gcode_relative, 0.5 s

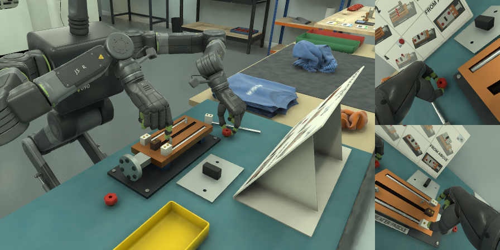R 499 -84 968, 0 0 -100, 100 5 0, 44, tips 15 6 124, 15 87 125, 6 44 74, -10 40 66, -21 39 60. L 559 190 869, 0 0 -100, -100 1 0, 8, tips 15 -30 124, 15 -62 125, 7 -45 62, -10 -43 56, -22 -42 51. Base. Camera 991 -547 1375, -55 67 -50, 76 65 2

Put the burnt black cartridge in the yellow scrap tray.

T1 G91 G1 X-1.1 Y-0.8 Z-2.3 A0.0 B0.0 C0.0 S44.3
T2 G91 G1 X0.4 Y0.2 Z-0.3 A0.0 B0.0 C0.0 S0.5
